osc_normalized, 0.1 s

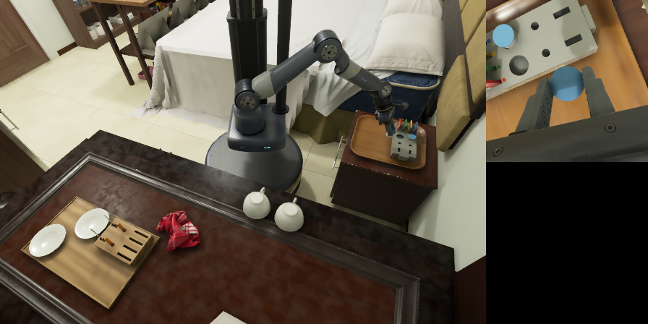R 62 673 128, 23 44 -87, 89 -46 0, 35. Base. Camera 1013 107 996, -65 -11 -75, -8 99 -8

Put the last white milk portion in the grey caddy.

[-0.093, 0.101, -0.053, -0.001, 0.001, 0.056, 0.46, 0.000, 0.000, 0.000]
